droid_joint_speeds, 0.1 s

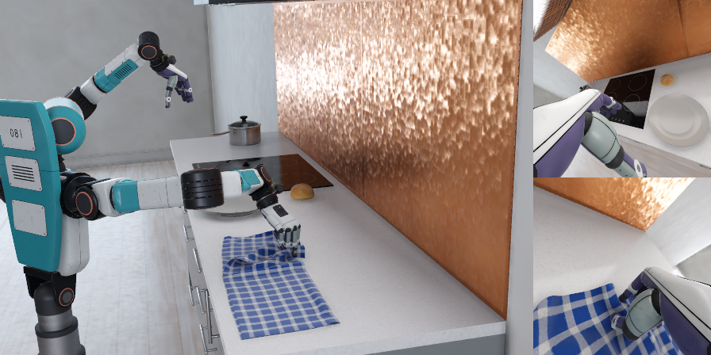R joints 3 101 -7 108 65 -95 119, 387 -579 934, 0 1 -100, -17 -99 -1, 6, tips 15 30 121, 15 68 123, 7 34 80, -8 30 73, -17 31 64. L joints 128 4 -70 61 76 -105 54, 561 -55 1314, 0 0 -100, -100 0 0, 93, tips 15 10 122, 21 -103 119, 4 -105 123, -13 -106 119, -28 -102 98. Torso joints 335. Camera -1073 -1524 1615, 79 55 -26, 56 -83 -5

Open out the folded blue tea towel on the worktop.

[-0.37, 0.09, 0.55, -0.19, 0.19, -0.21, 0.01, 0.90, 0.001, -0.025, 0.004, 0.006, 0.022, -0.001, 0.000, 0.003, 0.014, -0.005, 0.000, 0.019, -0.002, 0.005, 0.010, 0.00, -0.03, -0.01, -0.04, -0.01, 0.01, -0.02, 0.00, 0.000, 0.000, 0.000, 0.000, 0.000, 0.000, 0.000, 0.000, 0.000, 0.000, 0.000, 0.000, 0.000, 0.000, 0.000, 0.000]
